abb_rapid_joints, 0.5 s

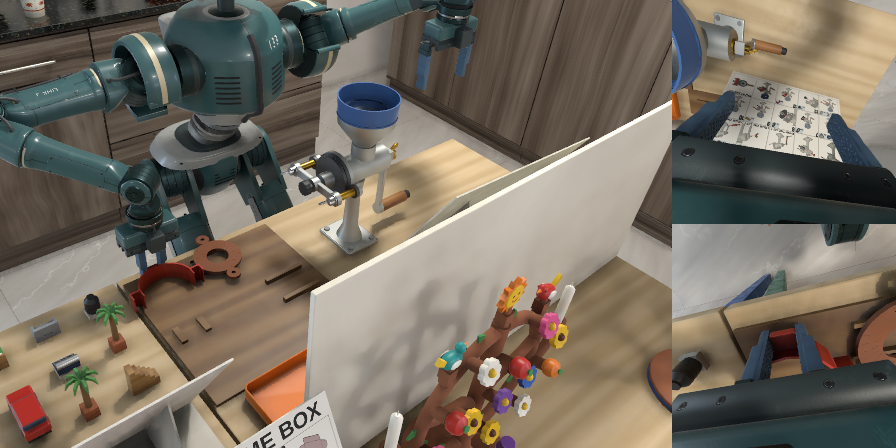R joints 42 91 -63 135 -106 75 -134, 279 -347 808, 1 -1 -100, 0 100 -1, 27. L joints 128 47 -97 88 116 -111 44, 440 265 1150, 0 0 -100, 0 100 0, 110. Torso joints 329. Base. Camera 1192 -697 1682, -58 54 -62, 64 77 7
T_ROB_R: MoveAbsJ [41.7,91.3,-63.0,135.2,-105.8,74.5,-133.6], vmax, fine, tool0;
T_ROB_R: g_MoveTo 27.4;
T_ROB_L: MoveAbsJ [128.0,47.3,-97.1,87.9,115.8,-111.4,44.0], vmax, fine, tool0;
T_ROB_L: g_MoveTo 110.0;
Set_torso [328.8];
Set_base [0.0,0.0,0.0];

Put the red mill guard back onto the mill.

T_ROB_R: MoveAbsJ [45.1,93.2,-58.9,136.9,-99.0,78.9,-134.3], vmax, fine, tool0;
T_ROB_R: g_MoveTo 21.1;
Set_base [0.1,0.0,0.0];
